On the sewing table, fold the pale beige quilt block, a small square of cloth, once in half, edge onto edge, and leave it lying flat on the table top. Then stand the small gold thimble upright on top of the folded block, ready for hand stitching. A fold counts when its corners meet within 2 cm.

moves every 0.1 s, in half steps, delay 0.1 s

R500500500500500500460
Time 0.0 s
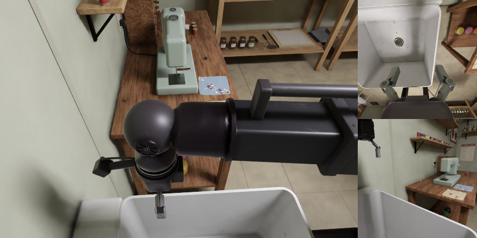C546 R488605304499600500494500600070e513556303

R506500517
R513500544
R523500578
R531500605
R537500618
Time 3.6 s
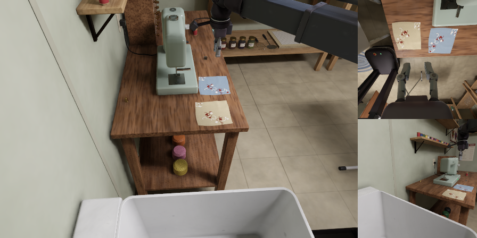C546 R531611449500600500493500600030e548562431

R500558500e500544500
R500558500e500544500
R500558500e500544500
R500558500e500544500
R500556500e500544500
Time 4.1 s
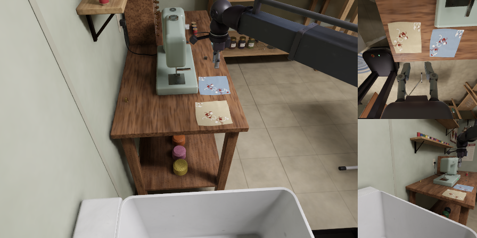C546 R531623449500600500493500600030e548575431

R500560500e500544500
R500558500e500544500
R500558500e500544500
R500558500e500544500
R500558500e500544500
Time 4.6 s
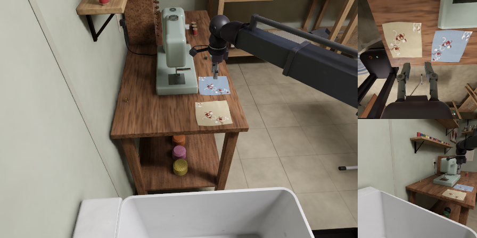C546 R531636449500600500493500600030e548587431

R500558500e500544500
R498556499e500544500
R498558499e500544500
R500558500e500544500
R500558500e502544501
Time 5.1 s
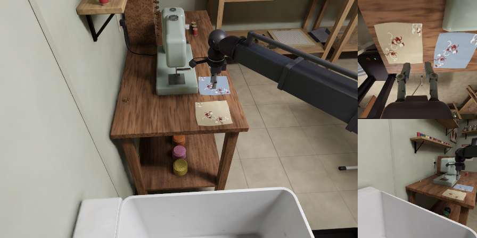C546 R531650449500600500493500600030e548602431

R500556500e500544500
R500556500e500544500
R500556500e500544500
R500554500e500544500
R500550500e500544500
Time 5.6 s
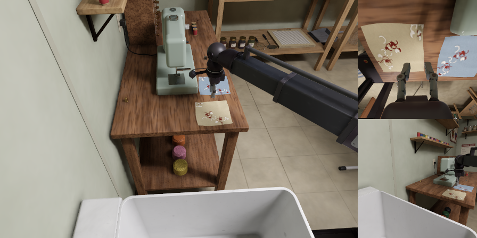C546 R531661449500600500493500600030e548612431

R500542500e500542500
R500528500e500528500
R500514500e500514500
hold
hold
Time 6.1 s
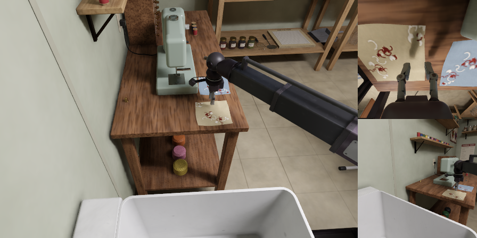C546 R531670449500600500493500600030e548621431

hold
hold
R499500513
R500500522499498502500
R500500517
hold
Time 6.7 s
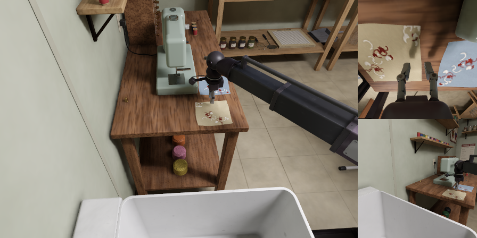C546 R531670452500600500492500600030e548621433

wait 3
R500500500
R500502500
R500506500
R500508500
R500508500
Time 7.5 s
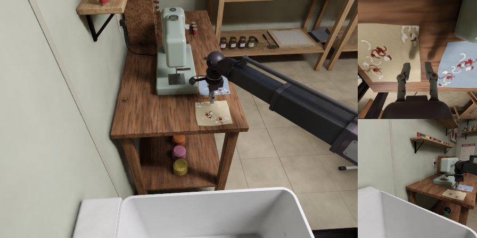C546 R531671452499600500492500600030e548622434

R500508500
R500508500
R500508500
R500510500
R500510500
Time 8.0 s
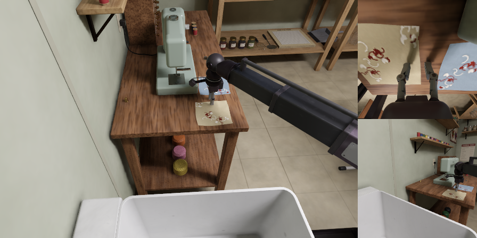C546 R531673452499600500492500600030e548624434

R500510500
R500508500
R499500502e500498500
hold
hold
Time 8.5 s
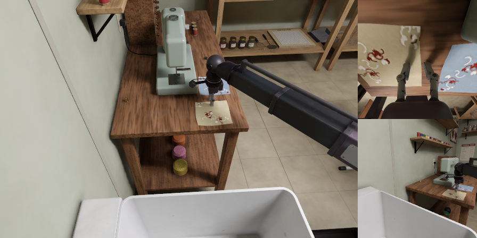C546 R531674452499600499492501600030e548626434

hold
R500500500
R500500500500500500470
hold
hold
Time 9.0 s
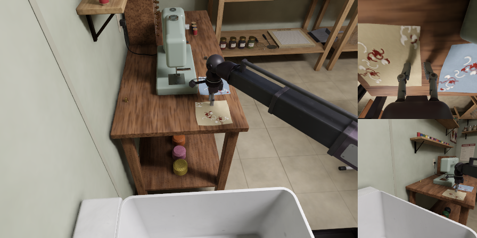C546 R531674452499600499492501600024e548625434

hold
hold
hold
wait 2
R499500502511500500500
R499500502520500499500
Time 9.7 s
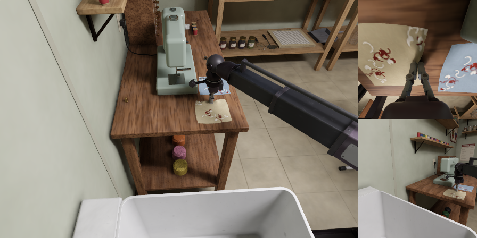C546 R531674452499600500492500600002e548625433

R498498499528500500500
R498494499532500502500
R500490496533500503500
R501486492533500503500
R501482487534500501500
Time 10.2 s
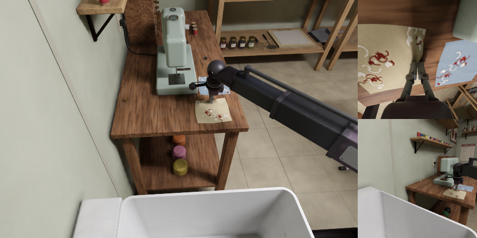C546 R531672451498597526492474596002e550625419

R500480485534500501500
R501476477533500503500
R502474468533502503500
R501474453531502504500
R503476443525502501500
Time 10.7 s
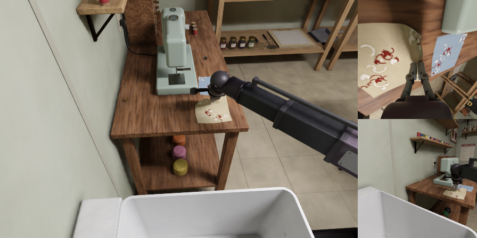C546 R531667446497586551494449586002e551625404

R504486435514502501500
R502498434501502503500
R503512443487502501500
R502522451475500499500
R502528468468500498500
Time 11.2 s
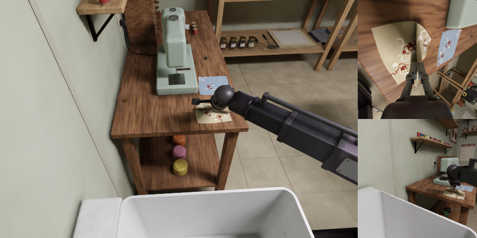C546 R533665430496581558496442581002e554625386

R500526483467500497500
R500522496470500499500
R498514499478500500500
R500508500489500500500
R500502500496500499538
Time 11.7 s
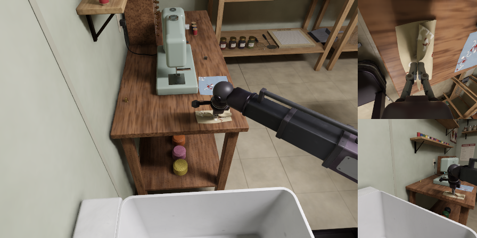C546 R533671425498593536495464593002e553625392

R500500500
hold
hold
hold
hold
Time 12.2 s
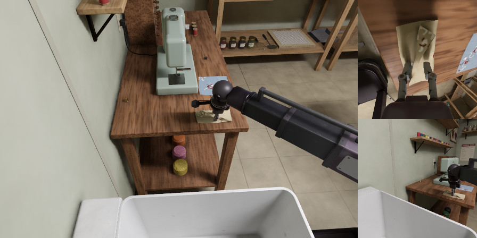C546 R533671425498594534495466594038e553625393

hold
hold
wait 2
R500496500
R500484500e502484501
R500468500e502468501
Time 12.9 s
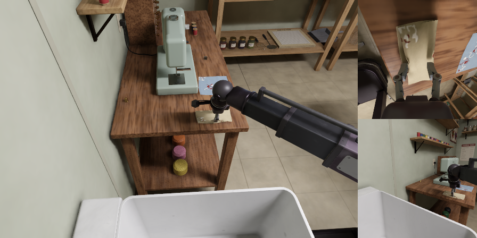C546 R533671425498594534495466594040e553625393

R500462500e502462501
R500468500e502468501
R500484500
hold
hold
